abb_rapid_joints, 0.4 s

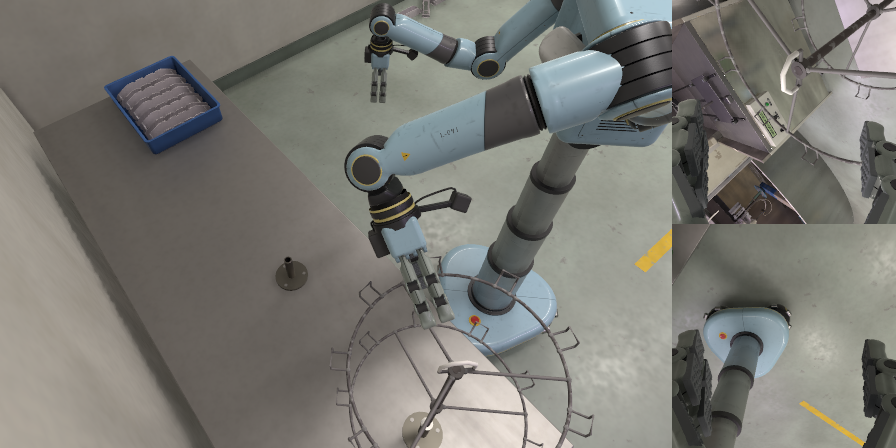R joints 29 0 85 0 -115 0, 515 -241 300, 0 0 -100, 0 -100 0, 104. L joints -35 142 82 108 -90 18, 385 627 617, -45 55 -70, 7 -76 -64, 104. Torso joints 706. Camera 465 938 1268, 10 -56 -82, -99 -12 -4
T_ROB_R: MoveAbsJ [29.3,0.0,85.4,0.0,-114.7,0.0], vmax, fine, tool0;
T_ROB_R: g_MoveTo 104.0;
T_ROB_L: MoveAbsJ [-35.3,141.7,82.0,108.3,-89.9,18.0], vmax, fine, tool0;
T_ROB_L: g_MoveTo 104.0;
Set_torso [706.0];

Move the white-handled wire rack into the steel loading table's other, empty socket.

Stop;
